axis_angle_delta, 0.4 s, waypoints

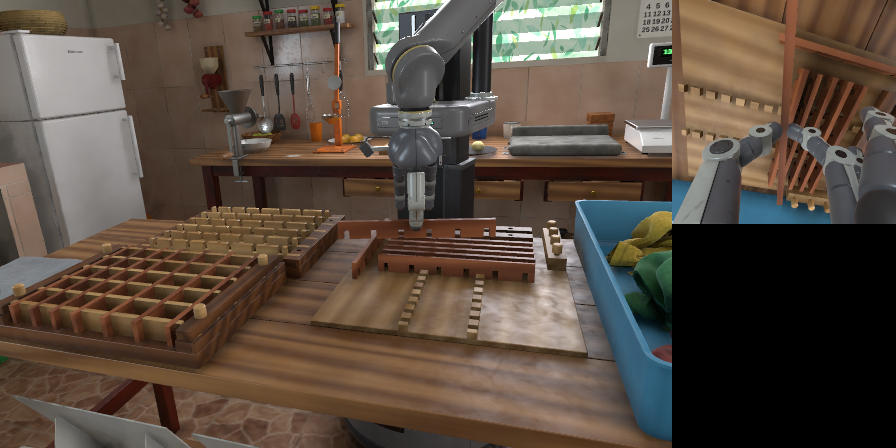R 534 233 136, -1 -1 -100, -89 -46 2, 3, tips 0 -14 175, 30 103 173, 0 12 178, -30 101 174. Base. Camera 1355 626 418, -78 -55 -30, -56 82 -6

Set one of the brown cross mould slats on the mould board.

position: 0.3 -11.4 0.3; rotation: -0.07 0.10 0.99 18.2; gripper: 0.0; thumb: 0.0 2.1 -1.0; index: 0.0 -0.7 0.3; middle: 0.0 -3.4 -2.0; ring: 0.0 -0.5 0.2
base: 0.0 0.0 0.0
